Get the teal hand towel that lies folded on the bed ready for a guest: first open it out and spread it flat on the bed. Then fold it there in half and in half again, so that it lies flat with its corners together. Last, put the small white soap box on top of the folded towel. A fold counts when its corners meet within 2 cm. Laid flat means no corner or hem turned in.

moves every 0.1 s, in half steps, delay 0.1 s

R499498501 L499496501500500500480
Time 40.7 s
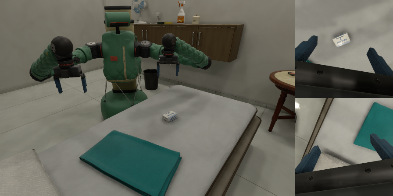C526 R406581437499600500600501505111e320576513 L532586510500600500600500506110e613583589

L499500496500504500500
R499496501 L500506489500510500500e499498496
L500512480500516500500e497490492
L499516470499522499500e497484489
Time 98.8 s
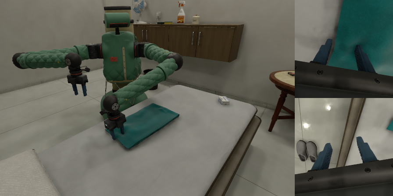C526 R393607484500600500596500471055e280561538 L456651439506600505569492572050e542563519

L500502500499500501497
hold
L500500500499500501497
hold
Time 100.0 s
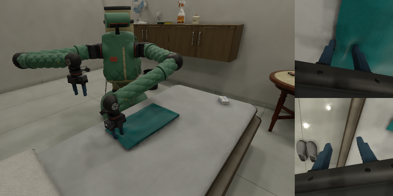C526 R393607484500600500596500471055e280561538 L456651439506600505569492572038e542563519

L499502501499500501497
hold
L500500500499500501497
hold
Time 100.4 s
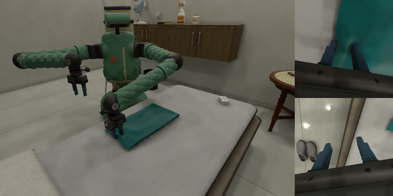C526 R393607484500600500596500471055e280561538 L456651439506600505569492572032e542563519

L499502501499500501497
hold
L499500501499500501497
hold
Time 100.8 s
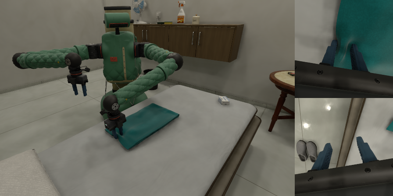C526 R393607484500600500596500471055e280561538 L456651439506600505569492572028e542563519

L500502500499500501497
hold
L500500500499500501497
hold
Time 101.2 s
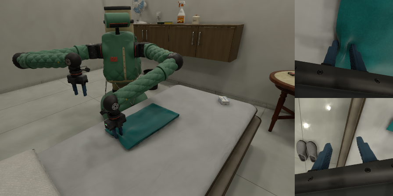C526 R393607484500600500596500471055e280561538 L456651439506600505569492572024e542563519

L499502501499500501497
hold
L500502500499500501497
hold
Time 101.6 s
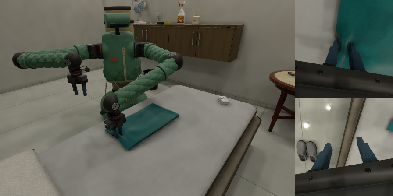C526 R393607484500600500596500471055e280561538 L456651439506600504569493572021e542563519

L500502500500500500497
hold
L497502500499500501497
hold
